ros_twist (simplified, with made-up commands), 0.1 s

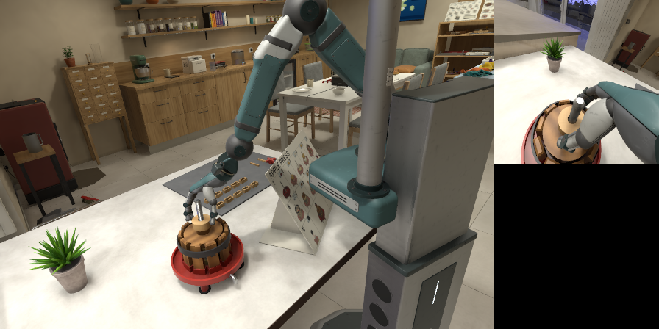R 229 499 178, -33 30 -90, 83 55 -12, 68, tips 15 5 124, 24 89 125, 6 88 125. Base. Camera -476 643 656, 83 -36 -42, -43 -90 -9

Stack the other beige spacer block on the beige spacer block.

twist: {linear: {x: 0.028, y: -0.028, z: 0.096}, angular: {x: 0.00, y: -0.01, z: -0.05}}
gripper: {position: 0.070}
thumb: {thumb_x: 0.000, thumb_y: 0.000, thumb_z: 0.000}
index: {index_x: 0.000, index_y: 0.000, index_z: 0.000}
middle: {middle_x: 0.000, middle_y: 0.000, middle_z: 0.000}
cmd_vel: {linear: {x: 0.000, y: 0.000}, angular: {z: 0.00}}
